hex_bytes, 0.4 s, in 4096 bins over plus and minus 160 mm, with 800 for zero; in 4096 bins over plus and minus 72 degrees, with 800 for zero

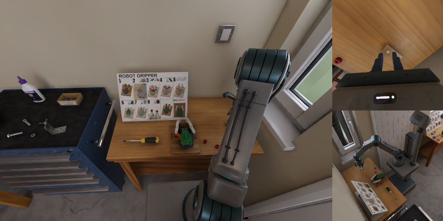R 391 627 510, 0 100 0, 68 0 73, 25. Base. Camera 683, 0 73 68, 100 0 0

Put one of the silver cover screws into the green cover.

7FD80681E8018007F9C65800800800
